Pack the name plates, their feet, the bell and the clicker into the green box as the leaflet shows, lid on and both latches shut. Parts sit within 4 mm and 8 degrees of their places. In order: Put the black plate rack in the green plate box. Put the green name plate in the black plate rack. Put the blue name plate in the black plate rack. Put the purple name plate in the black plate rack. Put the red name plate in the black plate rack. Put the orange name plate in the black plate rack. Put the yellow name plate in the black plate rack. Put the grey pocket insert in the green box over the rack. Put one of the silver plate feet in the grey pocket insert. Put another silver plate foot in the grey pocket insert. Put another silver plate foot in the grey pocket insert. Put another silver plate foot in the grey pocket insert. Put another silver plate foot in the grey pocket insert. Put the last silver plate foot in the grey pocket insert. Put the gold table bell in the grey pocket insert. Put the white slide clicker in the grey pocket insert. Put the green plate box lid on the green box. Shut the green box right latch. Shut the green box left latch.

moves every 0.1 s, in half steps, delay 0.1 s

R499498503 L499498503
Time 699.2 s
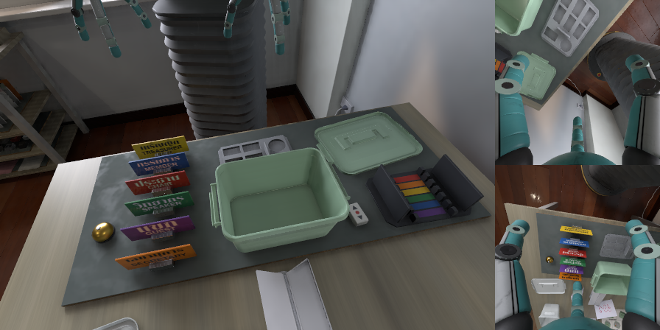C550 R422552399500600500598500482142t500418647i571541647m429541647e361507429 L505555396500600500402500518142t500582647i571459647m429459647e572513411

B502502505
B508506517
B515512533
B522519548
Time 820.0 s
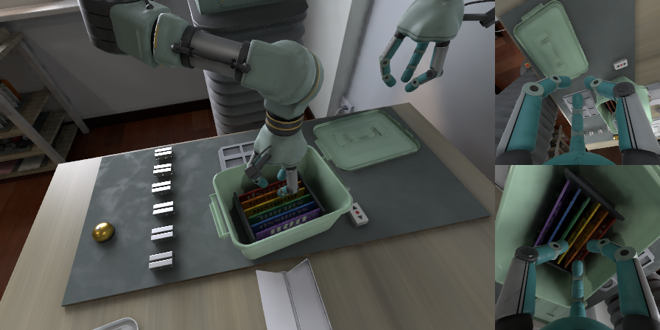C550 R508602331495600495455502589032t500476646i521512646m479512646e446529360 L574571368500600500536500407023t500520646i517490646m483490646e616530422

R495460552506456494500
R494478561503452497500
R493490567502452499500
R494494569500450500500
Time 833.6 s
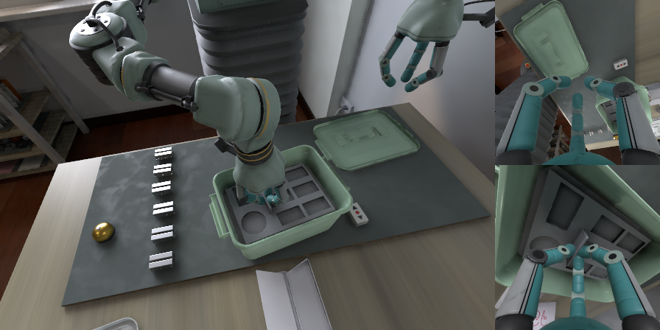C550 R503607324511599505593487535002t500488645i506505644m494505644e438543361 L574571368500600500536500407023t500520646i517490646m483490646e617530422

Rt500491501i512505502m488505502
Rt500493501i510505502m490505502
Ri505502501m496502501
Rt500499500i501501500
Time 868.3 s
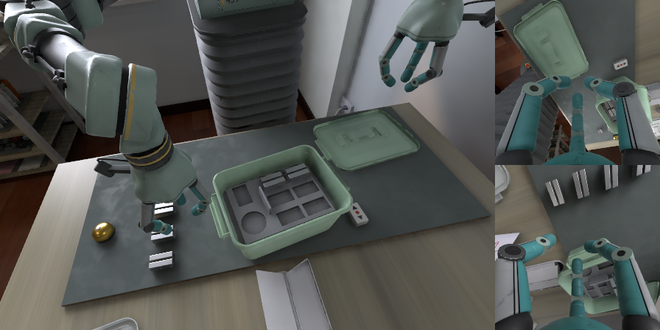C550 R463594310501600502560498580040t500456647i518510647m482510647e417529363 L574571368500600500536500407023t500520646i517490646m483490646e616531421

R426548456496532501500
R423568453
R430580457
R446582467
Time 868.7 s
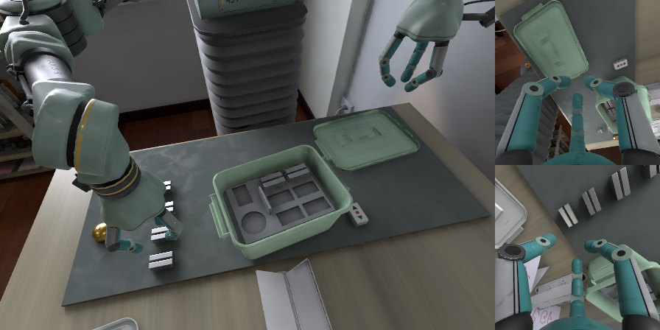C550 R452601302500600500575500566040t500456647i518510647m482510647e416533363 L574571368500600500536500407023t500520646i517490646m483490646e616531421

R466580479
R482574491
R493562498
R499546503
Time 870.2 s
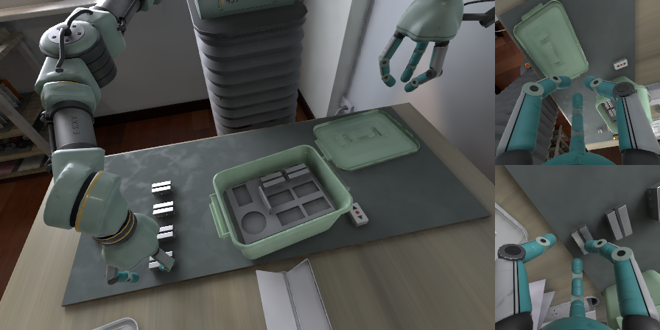C550 R445621297500600500575500566040t500456647i518510647m482510647e422546363 L574571368500600500536500407023t500520646i517490646m483490646e616531421

hold
hold
R500502506t500504500i517510500m483510500
R499506509t500503500i517511500
R499514509
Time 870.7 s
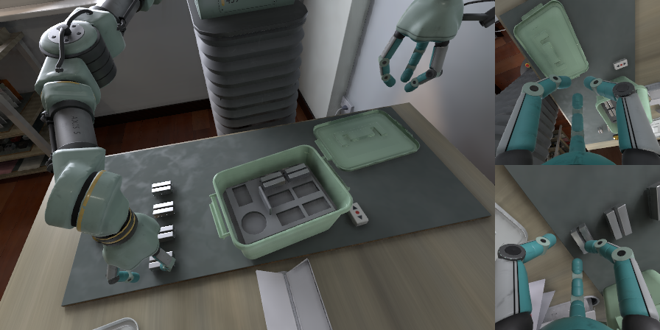C550 R445621297500600500575500566043t500457647i520511647m480511647e422545363 L574571368500600500536500407023t500520646i517490646m483490646e616531421

R498516507m493505499
R500518506
R500518506
R500520506
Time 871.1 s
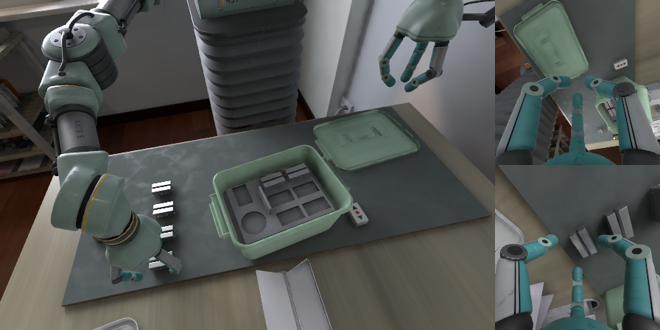C550 R445623298500600500576500566065t500459647i535521647m465520647e423547363 L574571368500600500536500407023t500520646i517490646m483490646e616531421

R500518506
R501512504
hold
R501500504
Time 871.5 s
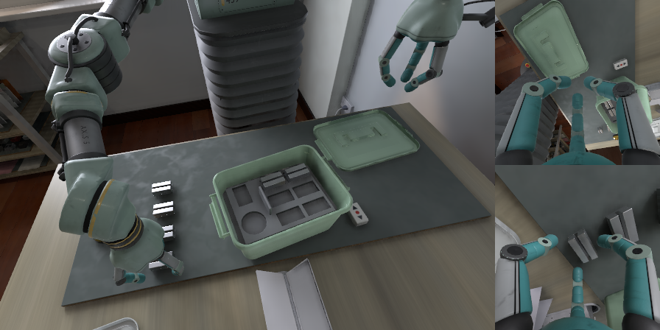C550 R445627298500600500575500566065t500459647i535521647m465521647e424549363 L574571368500600500536500407023t500520646i517490646m483490646e616531421

hold
hold
Rt500506502i494496500m504497502
Rt500505502
Rt500506502
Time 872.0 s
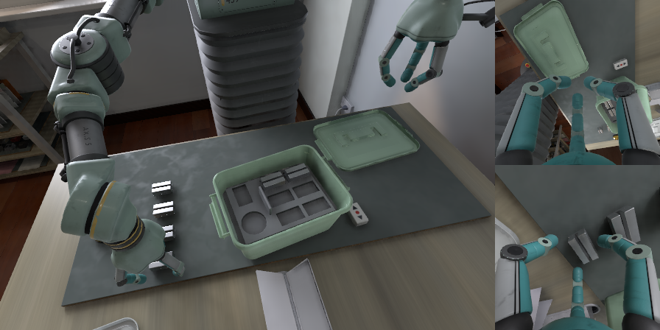C550 R445627298500600500575500566064t500460647i534520647m465520647e424549363 L574571368500600500536500407023t500520646i517490646m483490646e616531421

Rt500509500m504497501
Rt500510500m505497501
Rt500510499m506497500
Rt500510499m506497500
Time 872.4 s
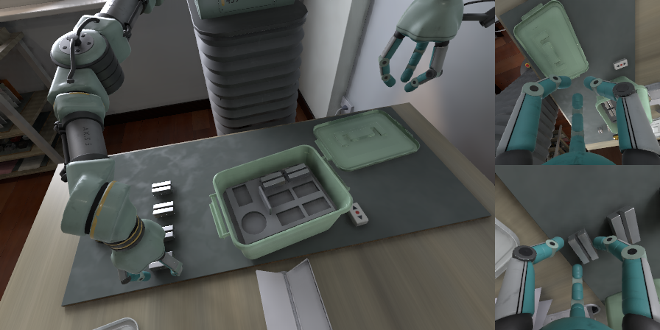C550 R445627298500600500575500566049t500470649i529517647m470517649e424550363 L574571368500600500536500407023t500520646i517490646m483490646e616531421

Rt500511498m507496499
Rm507496499
Rm507496499
Rt500503499m507496499
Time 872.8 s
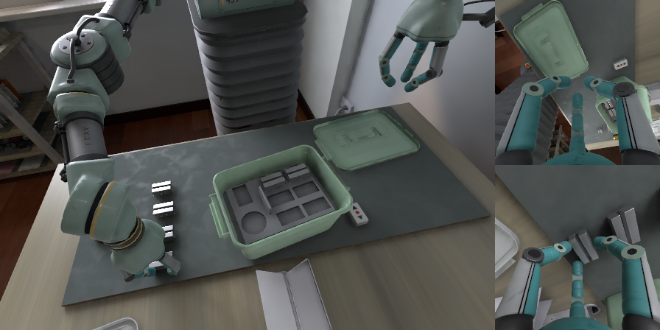C550 R445627298500600500575500566035t500482647i529517647m478513648e424550363 L574571368500600500536500407023t500520646i517490646m483490646e616531421

Rt500504499m507496499
Rt500505498m505497499
hold
R500490506
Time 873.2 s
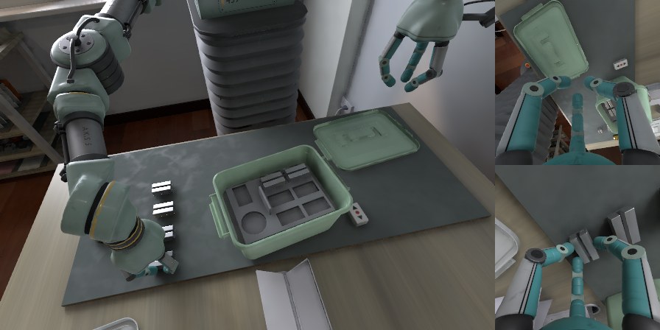C550 R445627298500600500575500566028t500486646i530517647m485509647e424549363 L574571368500600500536500407023t500520646i517490646m483490646e616531421

R499480504t500501500
R499462504t500498500i498498499
R499444504t500496502
R502428506t500497501i499499500
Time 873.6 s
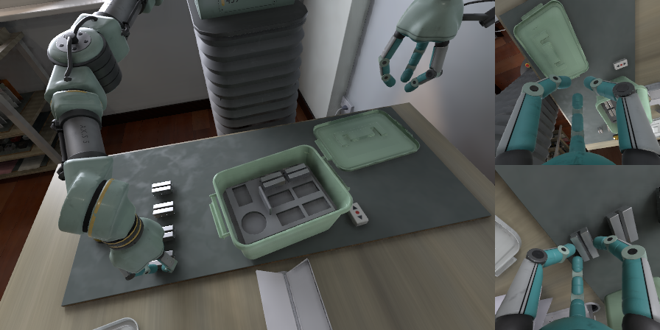C550 R445625298500600500575500566026t500487646i530517647m486508647e423548363 L574571368500600500536500407023t500520646i517490646m483490646e616531421

R509418508
R522406510i501501501
R535394512i501501500
R553386517
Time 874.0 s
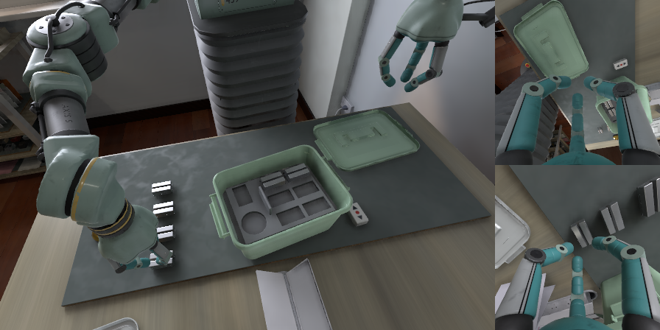C550 R446614298500600500575500566027t500484647i529516647m486508647e419541363 L574571368500600500536500407023t500520646i517490646m483490646e616531421

R572386522500498500500
R593404530498496501500
R611430535496494499500
R625456539496492499500
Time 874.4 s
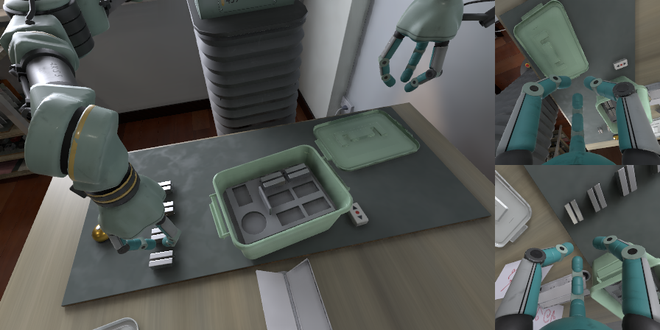C550 R456597301500600499575500566027t500484647i530517646m486508647e420531362 L574571368500600500536500407023t500520646i517490646m483490646e616531421

R631474539493490498500
R634484540493490498500
R633490545493490498500
R634490547493490498500
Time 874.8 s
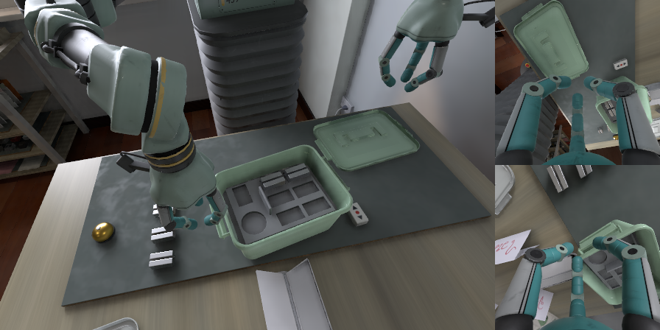C550 R476591307501600496572502570028t500484647i530517646m486508647e427528361 L574571368500600500536500407023t500520646i517490646m483490646e616531421

R632492547495488497500
R631492545495488497500
R630494541495488497500
R632494541493490498500
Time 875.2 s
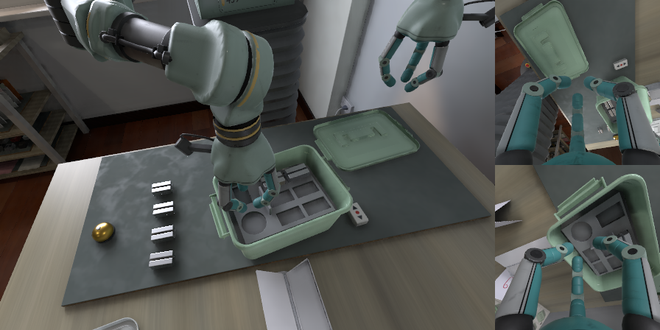C550 R497590314502600493567504574028t500484647i530517646m486508647e439527360 L574571368500600500536500407023t500520646i517490646m483490646e616531421

R632494541492490496500
R623500537492492496500
R606510530495492497500
R579526519495494497500
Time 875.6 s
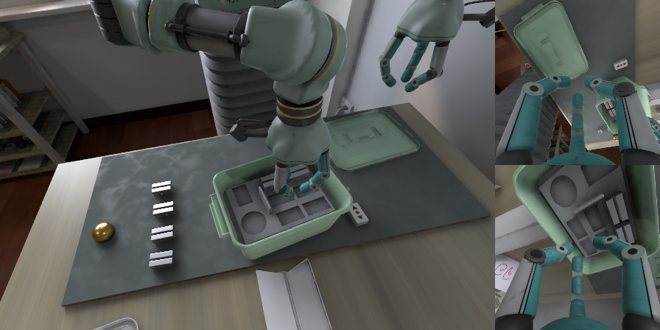C550 R518590320504599490563506577028t500484647i530517646m486508647e454528361 L574571368500600500536500407023t500520646i517490646m483490646e616531421

R549544508497496499500
R523554501
R508550498
R501542497
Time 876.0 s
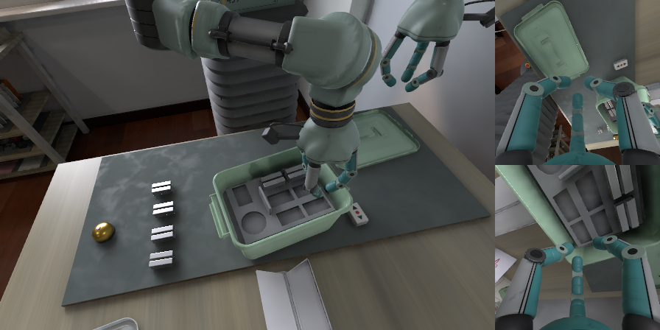C550 R529596322505599488561506579028t500484647i530517646m486508647e464532363 L574571368500600500536500407023t500520646i517490646m483490646e616531421

R499534498
R499530498
R499526498
R500518500
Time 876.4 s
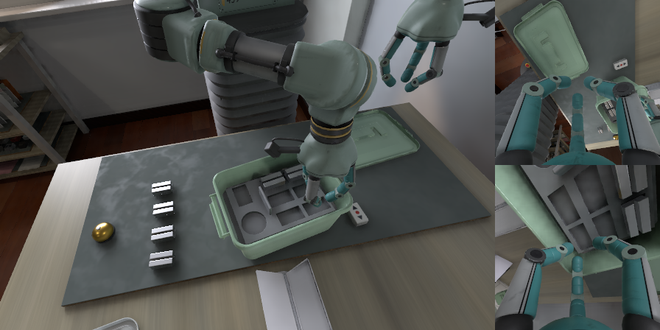C550 R529603321505599488561506579028t500484647i530517646m486508647e466536364 L574571368500600500536500407023t500520646i517490646m483490646e616531421

R498510501
hold
R497500503
hold
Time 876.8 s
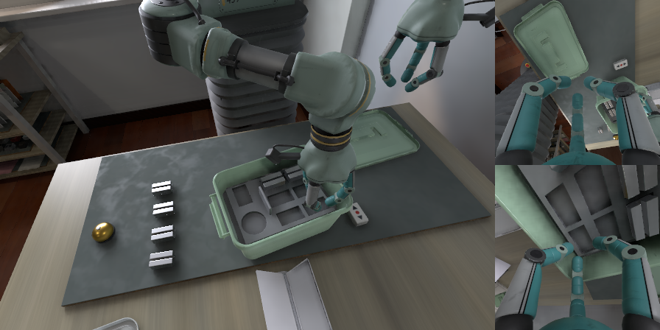C550 R530605320505599488561506579028t500484647i530517646m486508647e466538364 L574571368500600500536500407023t500520646i517490646m483490646e616531421

hold
hold
hold
R496496501
hold
hold
R496498501
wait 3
R497486503
R497476503
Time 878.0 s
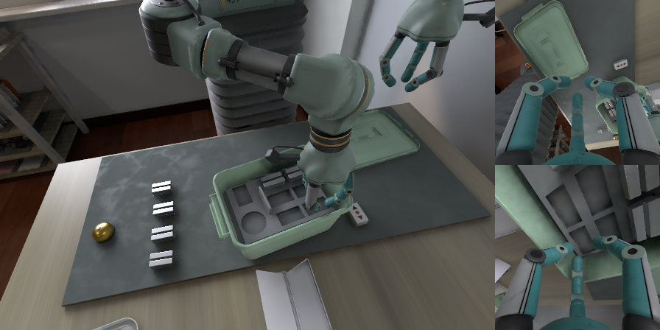C550 R529606320505599488561506579028t500484647i530517646m486508647e466538364 L574571368500600500536500407023t500520646i517490646m483490646e616531421

R495460504e500488500
R494450506
R485434507
R474426504
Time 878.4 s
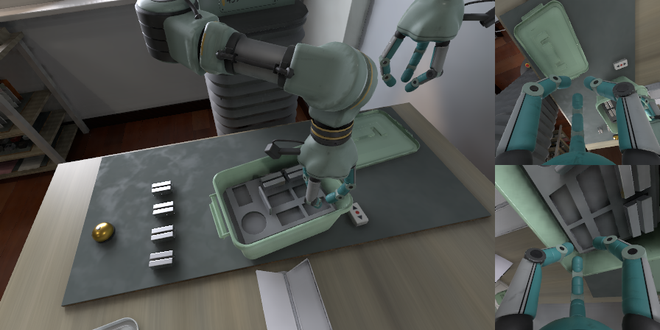C550 R529601320505599488561506579028t500484647i530517646m486508647e466536364 L574571368500600500536500407023t500520646i517490646m483490646e616531421

R443438492502504499500
R411462482504508501500
R380486472507512502500
R367500470507514502500
